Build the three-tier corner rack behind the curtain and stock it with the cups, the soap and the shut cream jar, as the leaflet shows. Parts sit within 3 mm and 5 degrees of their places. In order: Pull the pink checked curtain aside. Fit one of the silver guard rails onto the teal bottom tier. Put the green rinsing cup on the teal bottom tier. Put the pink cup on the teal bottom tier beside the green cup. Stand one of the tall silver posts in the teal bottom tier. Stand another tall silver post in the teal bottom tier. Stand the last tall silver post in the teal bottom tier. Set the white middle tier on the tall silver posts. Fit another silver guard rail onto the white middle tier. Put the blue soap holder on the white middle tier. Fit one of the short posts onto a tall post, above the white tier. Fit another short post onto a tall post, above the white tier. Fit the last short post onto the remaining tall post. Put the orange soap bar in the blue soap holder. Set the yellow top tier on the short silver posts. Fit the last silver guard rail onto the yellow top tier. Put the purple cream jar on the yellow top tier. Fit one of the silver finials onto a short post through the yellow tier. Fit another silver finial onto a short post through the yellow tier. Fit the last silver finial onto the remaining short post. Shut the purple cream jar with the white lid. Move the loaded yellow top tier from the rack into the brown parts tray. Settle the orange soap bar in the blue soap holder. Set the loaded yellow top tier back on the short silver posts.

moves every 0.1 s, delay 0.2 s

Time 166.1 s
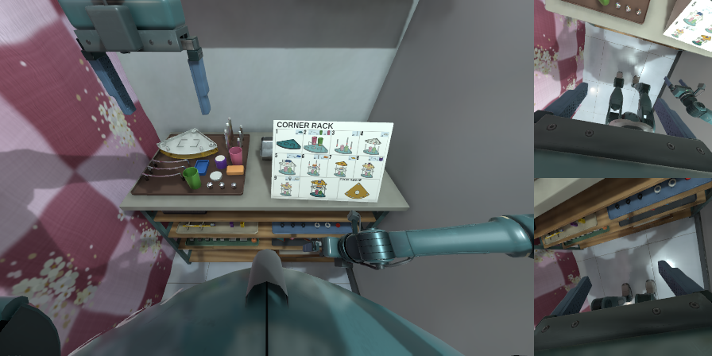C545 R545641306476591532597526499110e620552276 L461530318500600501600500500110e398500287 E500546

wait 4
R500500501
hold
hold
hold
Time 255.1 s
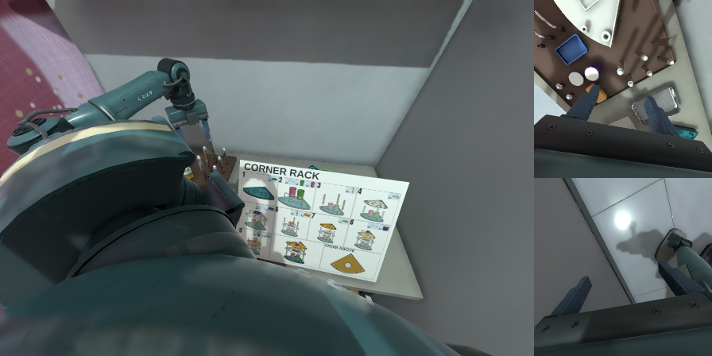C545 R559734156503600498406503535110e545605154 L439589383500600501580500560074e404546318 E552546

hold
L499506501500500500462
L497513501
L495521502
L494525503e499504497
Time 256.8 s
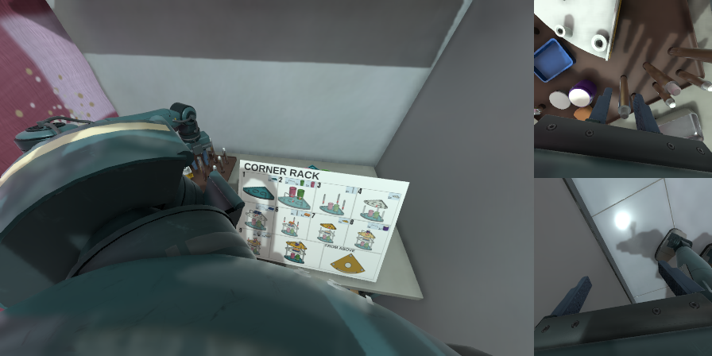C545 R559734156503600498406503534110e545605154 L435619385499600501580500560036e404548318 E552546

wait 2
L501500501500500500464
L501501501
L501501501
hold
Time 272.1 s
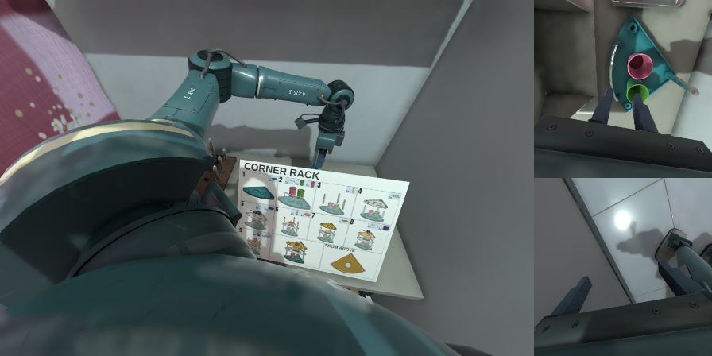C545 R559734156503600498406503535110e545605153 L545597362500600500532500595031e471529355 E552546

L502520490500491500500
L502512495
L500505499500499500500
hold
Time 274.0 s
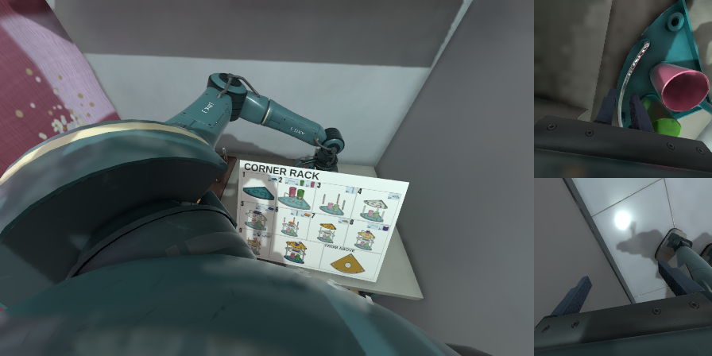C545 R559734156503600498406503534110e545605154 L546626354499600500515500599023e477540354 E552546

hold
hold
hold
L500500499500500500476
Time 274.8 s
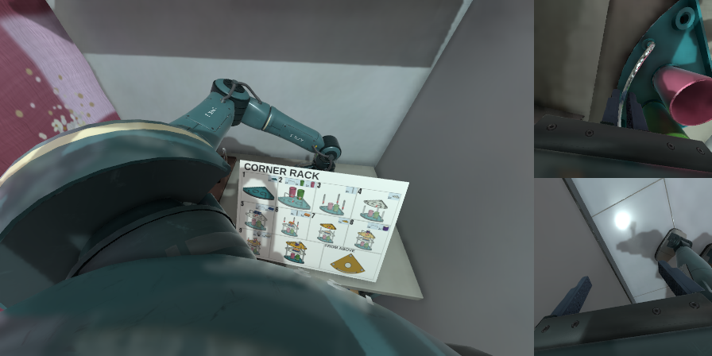C545 R559734156503600498406503535110e545605154 L546630354500600500515500599008e478542354 E552546

hold
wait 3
L500501498
hold
hold
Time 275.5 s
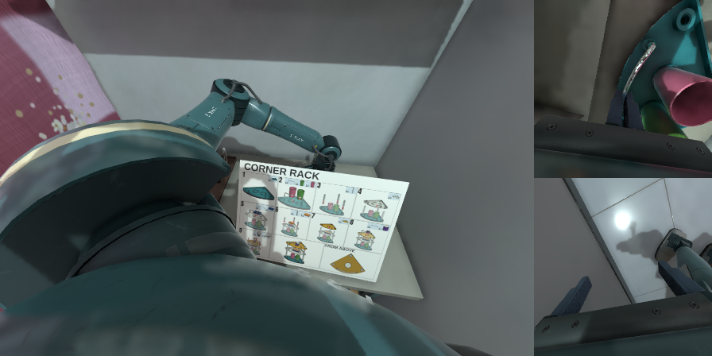C545 R559734156503600498406503535110e545605154 L546630354500600500514500599004e478542354 E552546

hold
L501501499
L501502499
L501503499
L500504499
L500505499
L500506500
L500507500
L500508500
L500509499
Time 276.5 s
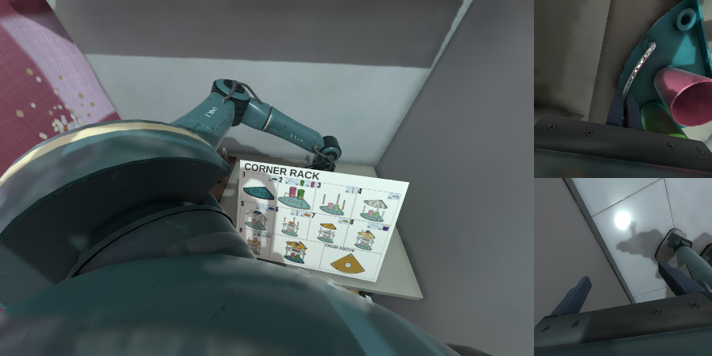C545 R559734156503600498406503535110e546605154 L546631355500600500514500599004e478542354 E552546

L501510499
L501511499
hold
L500512499
L500513499
L500514499
L500516499
L500516498
hold
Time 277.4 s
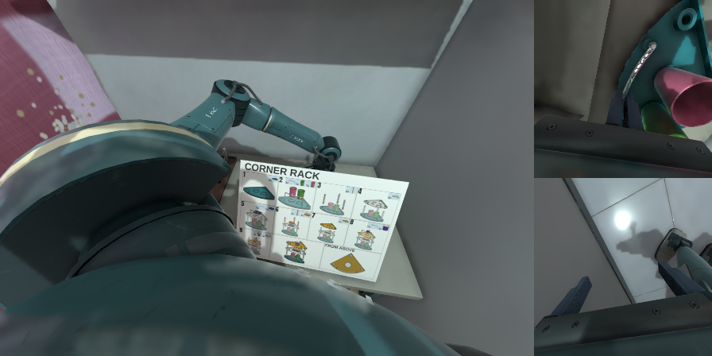C545 R559734157503600499406504535110e546605154 L546631355500600500514500599005e479543355 E552546

L499515499
L499515498
L499515498
hold
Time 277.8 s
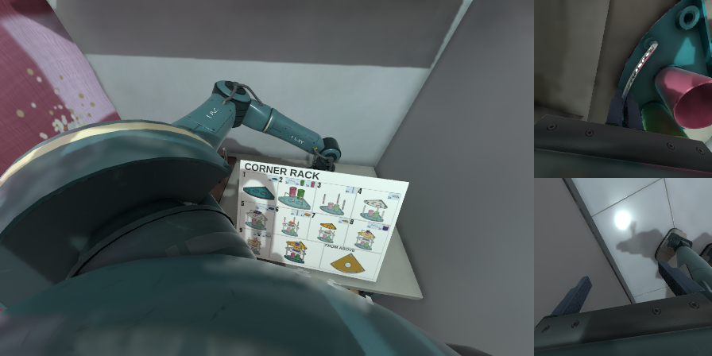C545 R559734157503600499406503535110e546605154 L546632355500600500514500599005e479543354 E552546

hold
hold
L499508499
L499503499
hold
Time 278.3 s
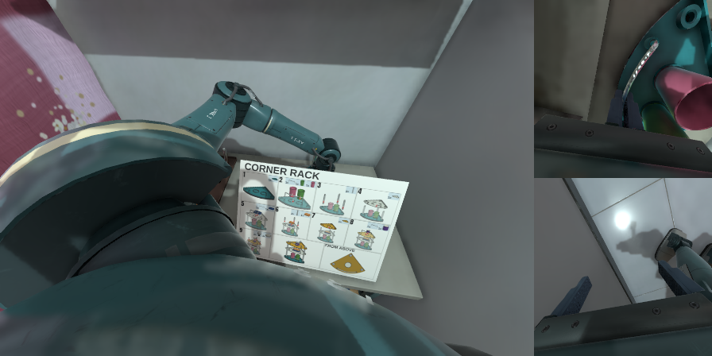C545 R559734156503600499406503535110e546605154 L547632355501600500514499599004e479543354 E552546

L499502499
hold
hold
L500500500500500500500
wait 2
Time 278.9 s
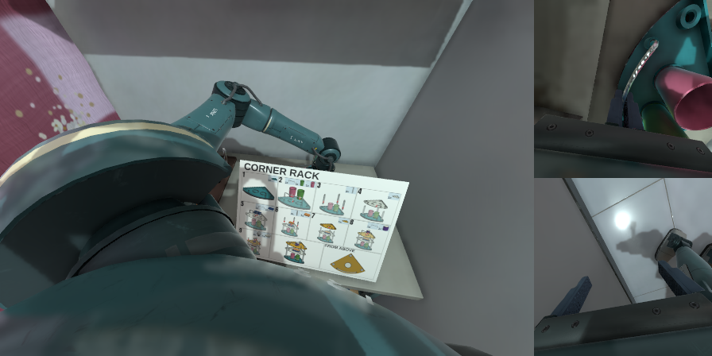C545 R559734156503600498406503535110e545605154 L546632354500600500514500599004e479543354 E552546

hold
L500500500500501500514
hold
hold
hold
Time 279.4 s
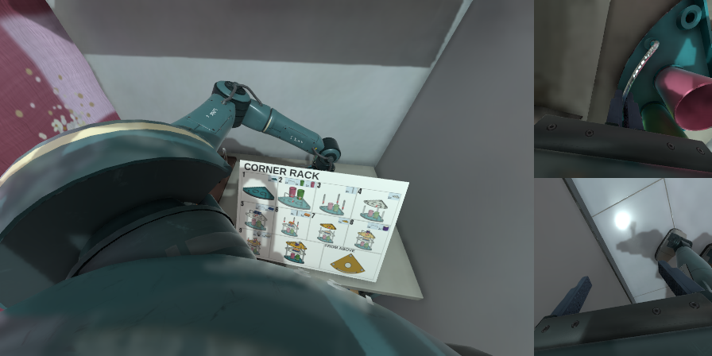C545 R559734156503600498406503535110e545605154 L546632354500600500513500599009e479543354 E552546

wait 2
L499495500500501501500
L498489500500502501500
L499484500500501501500
L499485500
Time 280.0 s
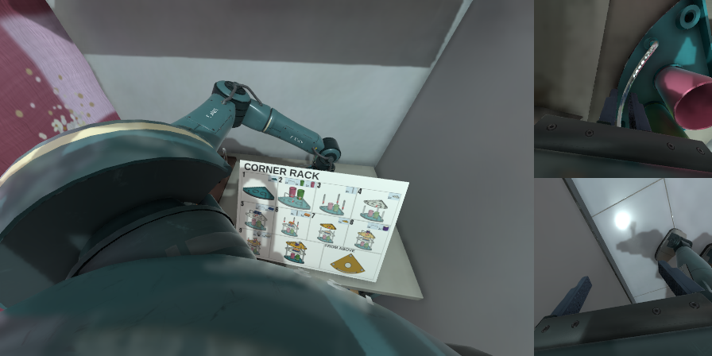C545 R559734156503600498406503535110e545605154 L546631354500600500515500599018e479543354 E552546

L499491500500500501500
hold
hold
L500500500
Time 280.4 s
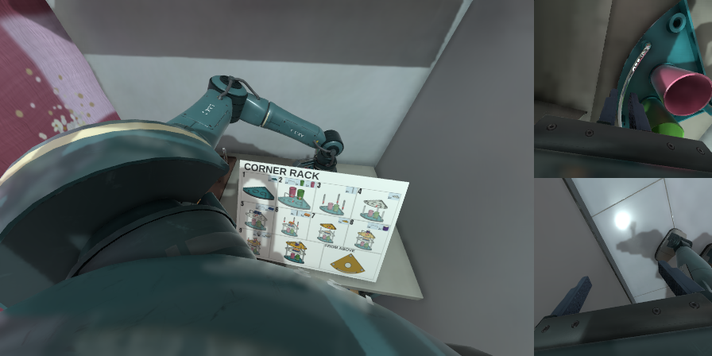C545 R559734156503600498406503535110e545605154 L545626354499600500515500599018e477540354 E552546

hold
hold
L500500500500500500482
hold
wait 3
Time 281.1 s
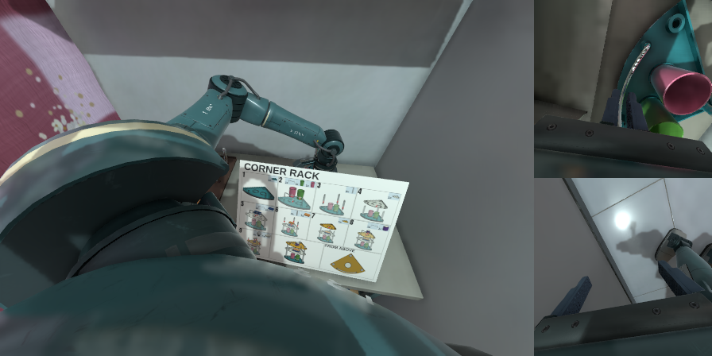C545 R559734156503600498406503535110e545605154 L545626354498600500516500599009e477540354 E552546

hold
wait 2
L500503500
L500508500
L500511500
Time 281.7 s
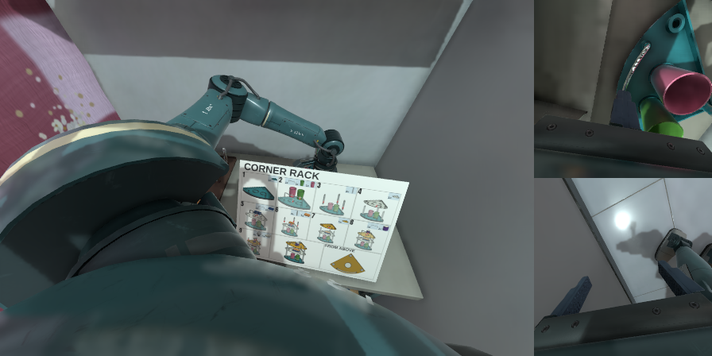C545 R559734156503600498406503535110e545605154 L545626354498600500515500599000e477540354 E552546

L500513500
L500516500
L500518500
L500520500
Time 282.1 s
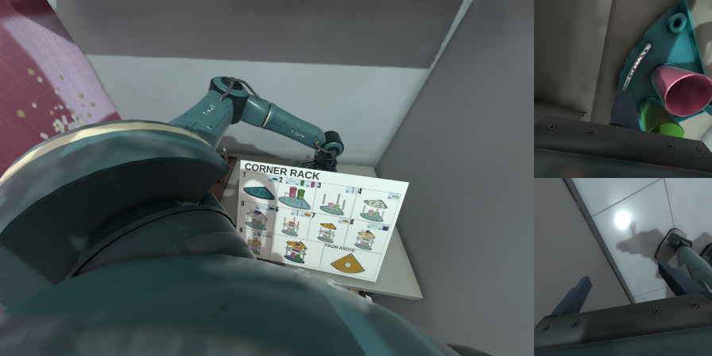C545 R559734157503600499406503535110e546605155 L546626355499600500515500599000e478541355 E552546

L500521500
L500522500
hold
hold
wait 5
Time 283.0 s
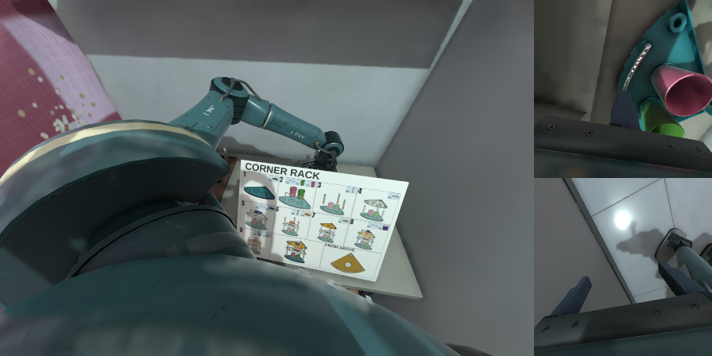C545 R560734157503600499406504535110e546605155 L546626355499600501515500599000e478541355 E552546

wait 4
L499512500
L499501500
L499484499
L499465498
L498453500500500499500
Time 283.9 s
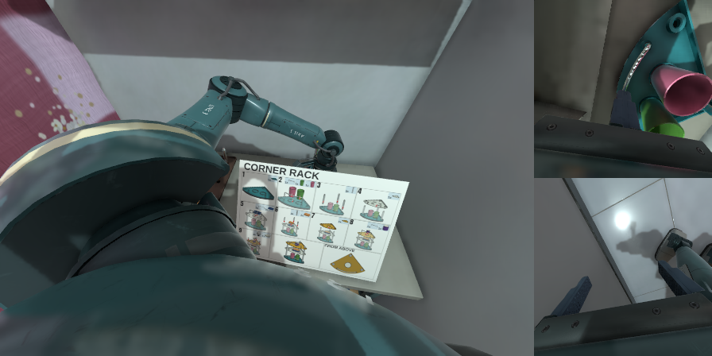C545 R559734156503600498406503535110e545605153 L545625354498600500515501599000e477540354 E552546

L494456503500501499536
L487464507500503500500
L479472509499505500500
L471479513499507500500
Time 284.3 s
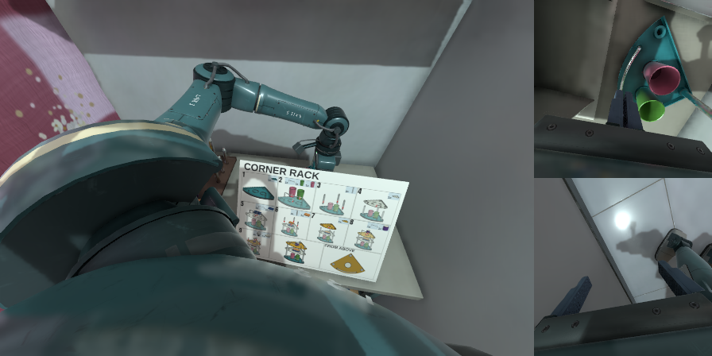C545 R559734156503600498406503535110e545605153 L543608355499600500517500599007e471534355 E552546

L464485517500508500500
L461488518500509501500
L460488517500509501500
L460489517500509500500
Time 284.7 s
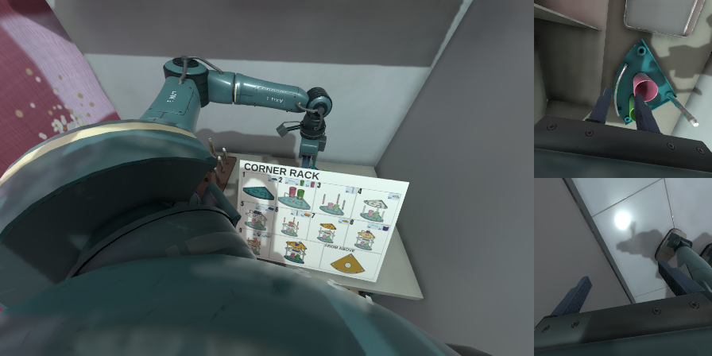C545 R559734156503600498406503535110e545605154 L530599361500600500527500596036e458532354 E552546

L459490519500509500500
L459492521500509501500
L460495522500510501500
L460498521500510500500
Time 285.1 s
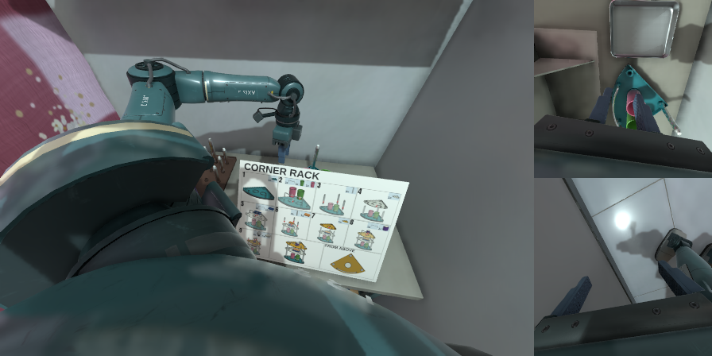C545 R559734156503600498406503535110e545605154 L513594368500600500540500592036e442532350 E552546

L459499518500510500500
L459498516500510500500
L460497516500510500500
L459498518500511501500
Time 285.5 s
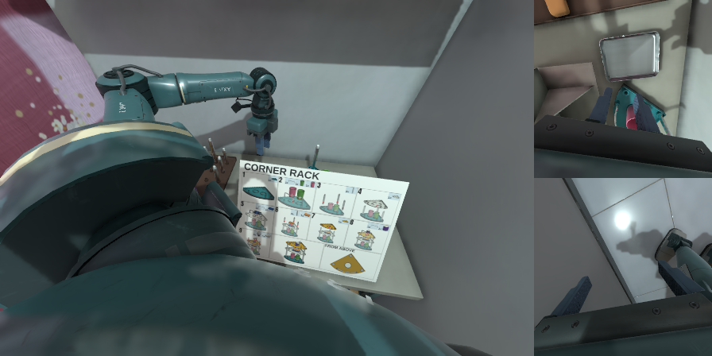C545 R559734156503600498406503535110e545605154 L496593377499600500553500585036e430534344 E552546

L458500519500511501500
L457502518500509500500e483507487
Re499500499 L457504517500508500500e485508487
L458506517500508500500
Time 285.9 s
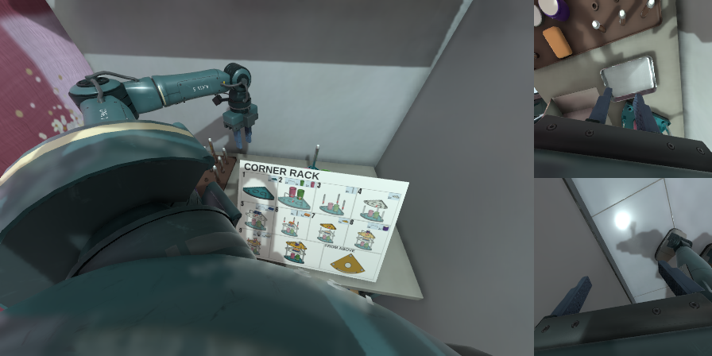C545 R559734156503600498406503535110e545605154 L478592384499600500565501576036e421536338 E552546

L459508518500507500500
L457512518500506501500
L456513518500506501500
L456513516500506500500
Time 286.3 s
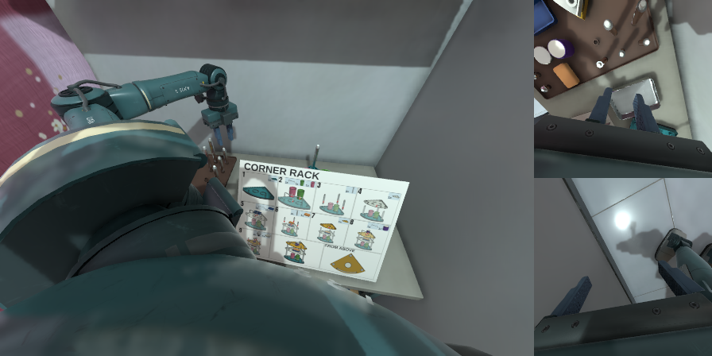C545 R559734156503600498406503535110e545605153 L460595392500600499573501568036e415538333 E552546

L459512514501506500500
L467510511501505500500e497504497
L476507509
L487504505500502500500
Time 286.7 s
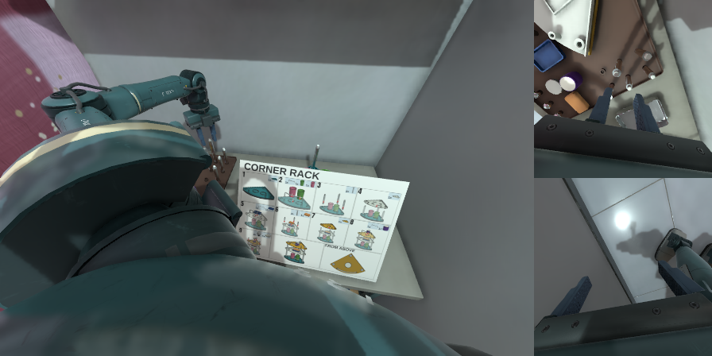C545 R559734156503600498406503535110e545605153 L442600399500600500579501562036e413539331 E552546

L496501502500501501500
L500500500
hold
hold
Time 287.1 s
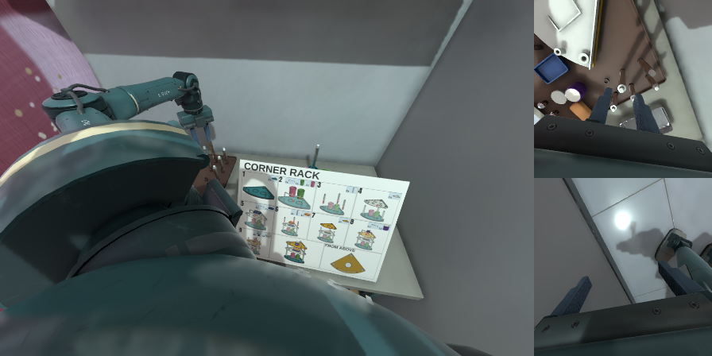C545 R559734156503600498406503535110e545605153 L437601400499600500580501560036e413539331 E552546

hold
L500505499
L499512498501500499500
L499519498
L500524497
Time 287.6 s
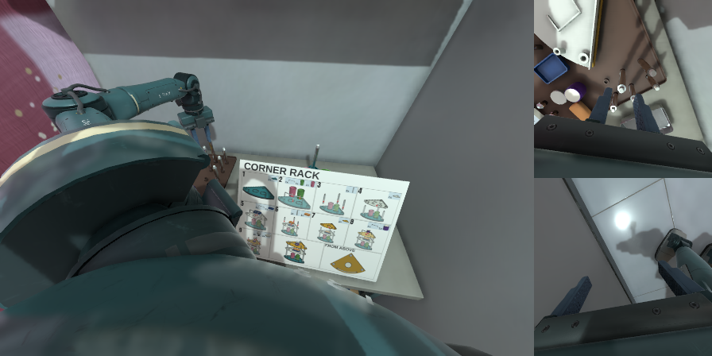C545 R559734156503600498406503535110e545605153 L437603400499600500580501560036e413539331 E552546

L501527498
L501527499
L500522500
L500516501
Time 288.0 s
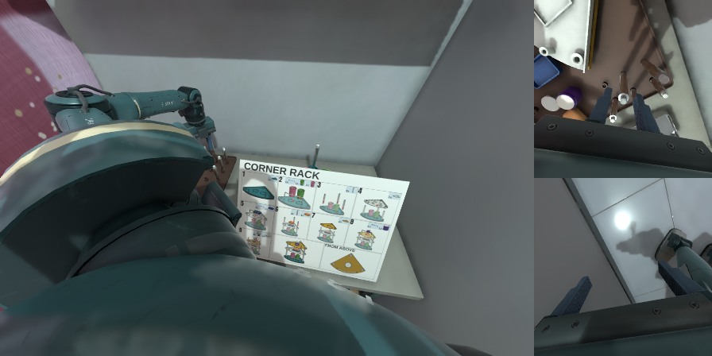C545 R559734156503600498406503535110e545605153 L437613399500600500580500560036e413539331 E552546

L500508500
L500503500
L500500500
hold
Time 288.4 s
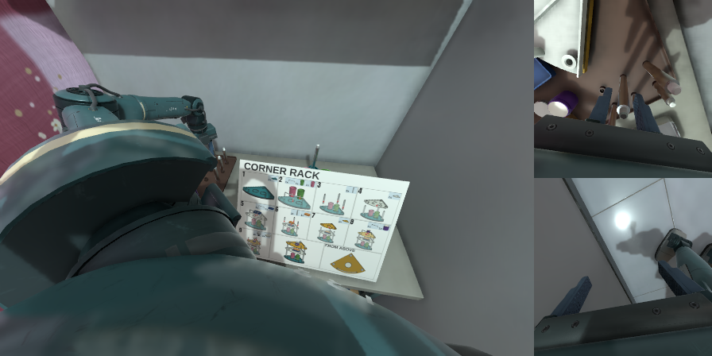C545 R559734156503600498406503535110e545605153 L437619399500600500580500560036e415539333 E552546

hold
L499500501500499500464
L499500502
L499501501500500500500
hold
L500500500
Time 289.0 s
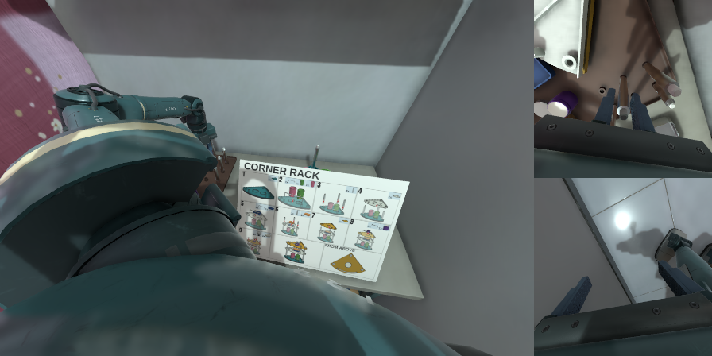C545 R559734156503600498406503535110e545605153 L437619400500600500579500561022e415538333 E552546

hold
hold
L500490500
L500478500
L501466500e493504492
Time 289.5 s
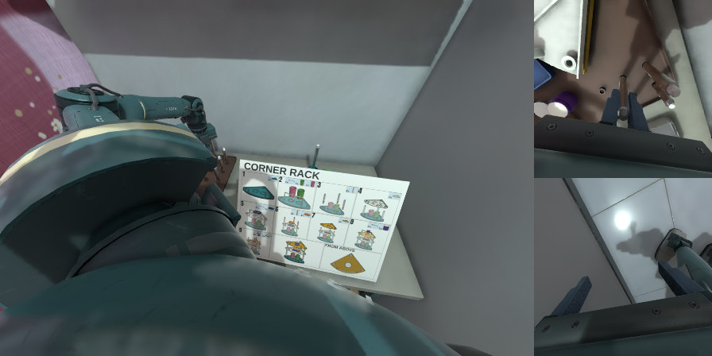C545 R559734156503600498406503535110e545605153 L437619400500600501580500560015e415538333 E552546

L501458500
L501453501
L501453500
L507458498
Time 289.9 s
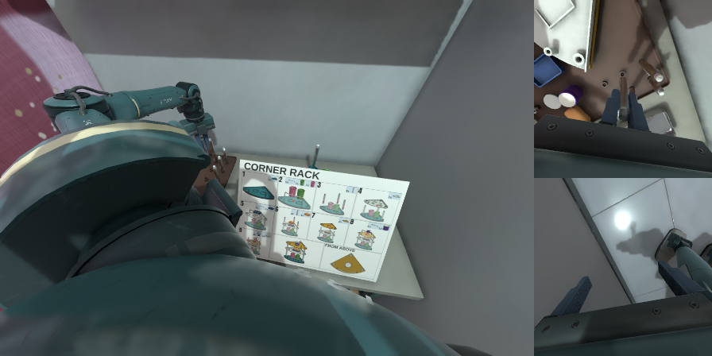C545 R559734156503600498406503535110e545605153 L437606400500600501580499560015e412540330 E552546

L513467496
L524478493
L533488491
L542495487
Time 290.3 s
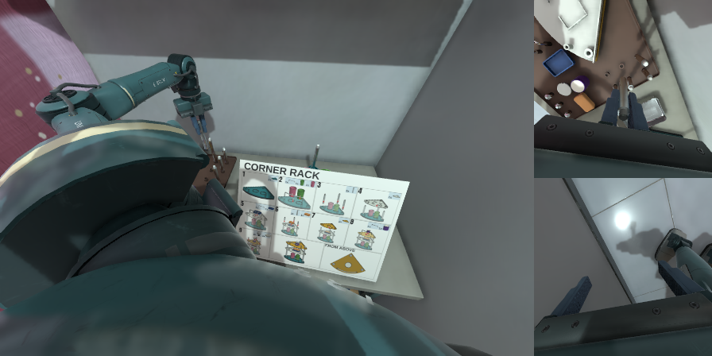C545 R559734156503600498406503535110e545605153 L440588399500600501580500560015e412539330 E552546

L547499484
L548500482
L546500483
L544498484
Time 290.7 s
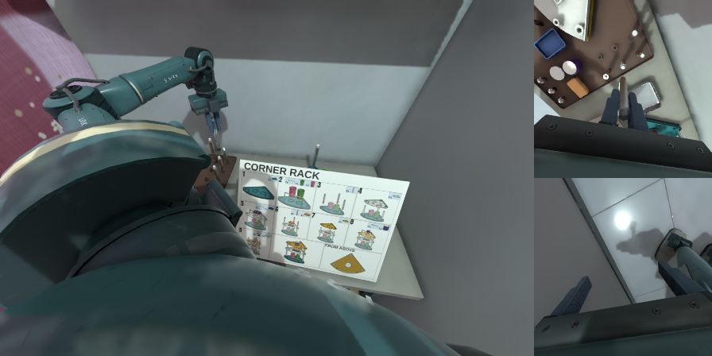C545 R559734156503600498406503535110e545605153 L457585394499600501580500560015e414537332 E552546

L544497486
L544497486
L543498487
L543498488
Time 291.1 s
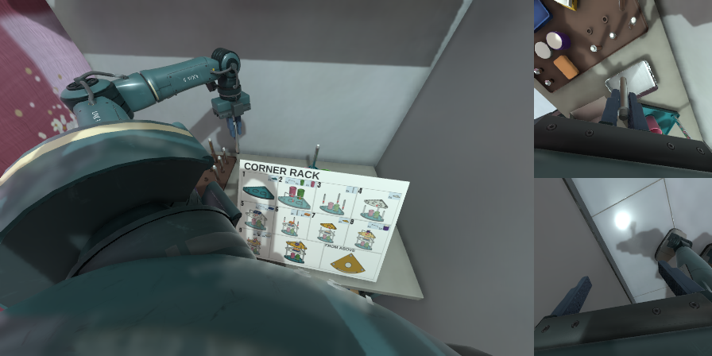C545 R559734156503600498406503535110e545605153 L476584387499600501580500560015e420536337 E552546

L543499490e525492516
Re502500502 L544500489e528490516
L545501489
L546501489
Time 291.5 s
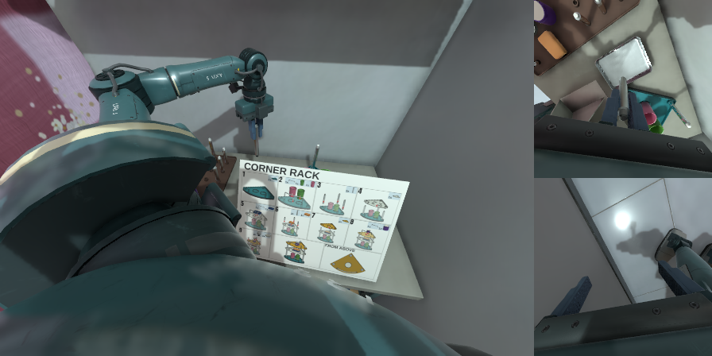C545 R559734156503600498406503535110e545605154 L494584382500600500580500560015e430534344 E552546

L546501489
L546501491
L545501491
L545501491
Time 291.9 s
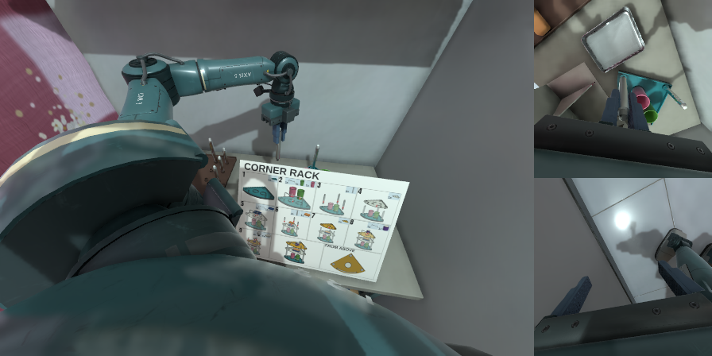C545 R559734156503600498406503535110e545605153 L513584377499600500580500560015e444530350 E552546

L545501490
L546501489e541493504
L546501489
L546500490
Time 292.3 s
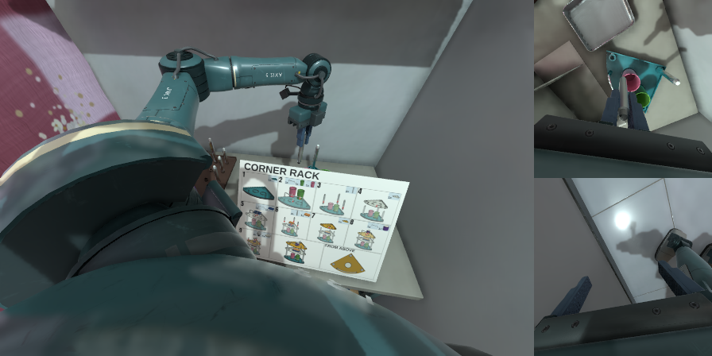C545 R559734156503600498406503535110e545605153 L533585373499600500580500560015e460529354 E552546

L546500492
L546499491
L545499490
L543501490
